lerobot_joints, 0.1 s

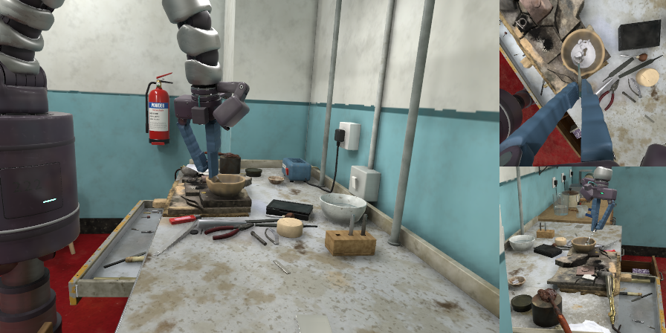R joints -31 12 5 26 9 12 86, 427 294 123, -9 21 -97, 93 37 0, 8. Torso joints 226. Camera 982 -275 304, -59 78 -20, 79 61 5
{"j1.pos": -30.7, "j2.pos": 12.3, "j3.pos": 4.7, "j4.pos": 26.3, "j5.pos": 9.4, "j6.pos": 12.5, "j7.pos": 85.8, "grip.pos": 7, "t1.pos": 225.6}

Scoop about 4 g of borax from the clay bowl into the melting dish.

{"j1.pos": -31.1, "j2.pos": 12.5, "j3.pos": 6.1, "j4.pos": 26.4, "j5.pos": 9.2, "j6.pos": 12.1, "j7.pos": 84.5, "grip.pos": 0, "t1.pos": 225.6}
